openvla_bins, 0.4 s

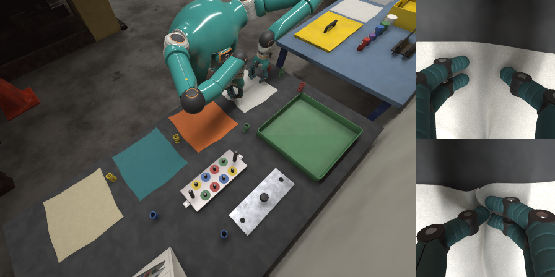R 140 -226 1017, 3 49 87, -67 -63 38, 0, tips 0 -4 141, 12 7 144, -12 8 144. L 276 -338 1074, 3 49 87, 68 63 -38, 35, tips 0 25 144, 12 -26 147, -12 -27 147. Base. Camera 777, -5 -51 -86

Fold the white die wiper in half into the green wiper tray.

128 128 128 128 128 128 0 128 128 128 128 128 128 128 128 128 128 130 131 128 128 128 44 128 119 126 128 135 126 128 135 127 128 128 128
